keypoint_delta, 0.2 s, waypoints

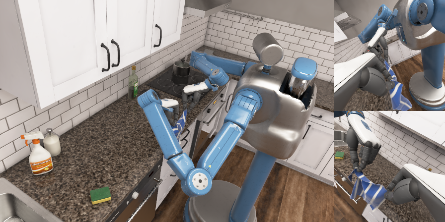R 213 841 1263, -13 98 -15, -96 -8 27, 0, tips 21 57 177, 24 74 179, 9 64 89, -14 61 80, -31 59 72. L 132 841 1119, 30 95 6, -47 20 -86, 0, tips 22 -57 175, 23 -76 177, 9 -64 89, -15 -61 80, -31 -59 73. Camera 2037, 6 56 82, 99 -11 0

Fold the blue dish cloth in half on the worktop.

R500500500t504542480i508458478m500500500r499500500l501500500 Lt503466484i507535482m500500500r501500500l501500501
